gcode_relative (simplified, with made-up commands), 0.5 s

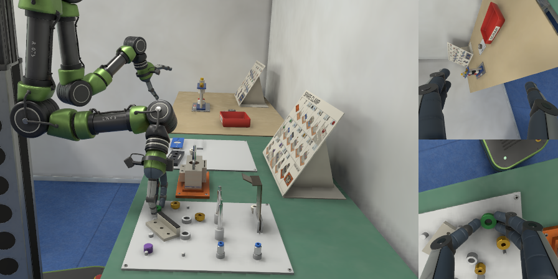R 317 -372 822, 0 0 -100, 38 92 0, 23, tips 0 -21 145, 12 18 146, -12 18 146. L 468 491 1025, 71 50 -50, -41 -28 -87, 126, tips 0 75 145, 12 -74 147, -12 -74 147. Base. Camera 188 -1301 1282, 27 92 -28, 96 -27 4

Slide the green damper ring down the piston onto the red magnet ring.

T1 G91 G1 X9.2 Y10.0 Z27.5 A-0.1 B0.1 C3.0 S5.7
T1 M100 (thumb) 0.0 2.8 -1.2
T1 M100 (index) 0.0 -3.3 -0.6
T1 M100 (middle) 0.0 -1.7 -1.3
